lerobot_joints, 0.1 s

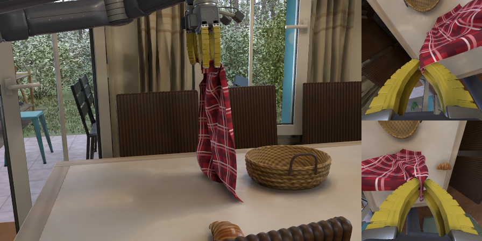R joints 104 0 -100 58 -122 119 16, 701 19 1146, 5 -18 -98, -1 -98 18, 1. L joints 97 27 -86 77 -140 129 -23, 700 204 1146, 5 14 -99, -42 -90 -15, 0. Camera 503 -939 1225, 11 97 -22, 99 -12 -2
{"right_j1.pos": 103.7, "right_j2.pos": 0.2, "right_j3.pos": -99.6, "right_j4.pos": 57.7, "right_j5.pos": -121.7, "right_j6.pos": 118.7, "right_j7.pos": 16.0, "right_grip.pos": 1, "left_j1.pos": 97.0, "left_j2.pos": 27.1, "left_j3.pos": -85.6, "left_j4.pos": 76.6, "left_j5.pos": -139.7, "left_j6.pos": 129.4, "left_j7.pos": -22.9, "left_grip.pos": 0}

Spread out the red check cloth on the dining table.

{"right_j1.pos": 103.7, "right_j2.pos": 0.2, "right_j3.pos": -99.6, "right_j4.pos": 57.7, "right_j5.pos": -121.7, "right_j6.pos": 118.7, "right_j7.pos": 16.0, "right_grip.pos": 1, "left_j1.pos": 97.0, "left_j2.pos": 27.0, "left_j3.pos": -85.6, "left_j4.pos": 76.5, "left_j5.pos": -139.7, "left_j6.pos": 129.4, "left_j7.pos": -22.9, "left_grip.pos": 0}
